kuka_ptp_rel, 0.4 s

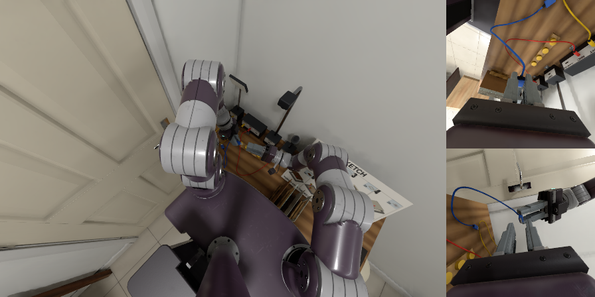R joints -26 75 25 68 -84 -89 102, 341 192 220, -34 94 0, 0 0 100, 24. L joints 36 -7 80 85 -137 -37 35, 316 260 228, 14 -41 -90, 94 33 0, 16. Torso joints 857. Base. Camera -12 44 932, 33 30 -90, 67 -74 0

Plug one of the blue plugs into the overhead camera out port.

R: PTP_REL {A1 3.66, A2 -5.57, A3 4.34, A4 7.22, A5 -0.09, A6 -0.49, A7 -5.84}
L: GRIP(0.0)
